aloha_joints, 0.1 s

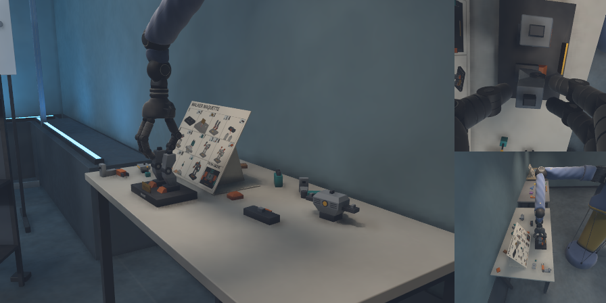R joints 98 46 -124 96 -62 5 4, 761 -360 138, -4 3 -100, -72 69 5, 44, tips 0 -34 176, 15 32 178, -15 32 178. Torso joints 853. Base. Camera -554 -810 437, 96 16 -21, 17 -99 0
[1.717, 0.796, -2.157, 1.681, -1.089, 0.094, 0.063, 0.29, 0.000, -0.034, 0.176, 0.015, 0.032, 0.178, -0.015, 0.032, 0.178, 0.853, 0.000, 0.000, 0.000]

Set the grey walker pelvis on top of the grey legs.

[1.718, 0.796, -2.157, 1.681, -1.090, 0.093, 0.063, 0.34, 0.000, -0.038, 0.177, 0.015, 0.037, 0.178, -0.015, 0.036, 0.178, 0.853, 0.000, 0.000, 0.000]
